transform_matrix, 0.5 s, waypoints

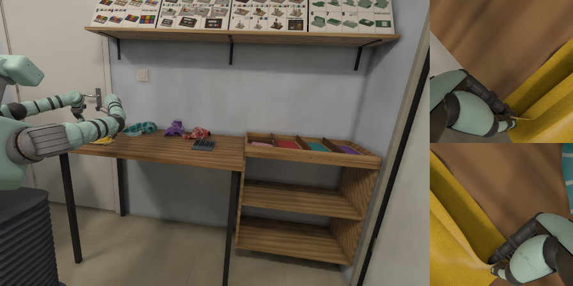R 662 -104 829, -64 0 -77, 77 0 -64, 0, tips 7 36 103, 15 40 105, 3 46 106. L 684 121 834, -61 0 -80, -80 0 61, 0, tips 13 -36 104, 18 -40 105, 2 -38 105. Base. Camera -438 -869 1158, 96 13 -27, 15 -99 6
right matrix: 0.000 0.772 -0.635 0.662 1.000 0.001 0.000 -0.104 0.000 -0.635 -0.772 0.829; gripper: 0.000; thumb: 0.007 0.036 0.103; index: 0.015 0.040 0.105; middle: 0.003 0.046 0.106
left matrix: -0.003 -0.796 -0.606 0.684 -1.000 0.002 0.004 0.121 -0.002 0.606 -0.796 0.834; gripper: 0.000; thumb: 0.013 -0.036 0.104; index: 0.018 -0.040 0.105; middle: 0.002 -0.038 0.105
base: 0.000 0.000 0.000

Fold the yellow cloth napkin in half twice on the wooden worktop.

right matrix: 0.001 0.791 -0.612 0.663 1.000 -0.001 0.000 -0.101 -0.001 -0.612 -0.791 0.824; thumb: 0.015 0.052 0.096; index: 0.017 0.029 0.100; middle: 0.004 0.038 0.102
left matrix: -0.004 -0.813 -0.582 0.690 -1.000 0.002 0.005 0.122 -0.003 0.582 -0.813 0.826; thumb: 0.015 -0.057 0.095; index: 0.015 -0.025 0.097; middle: 0.004 -0.032 0.102
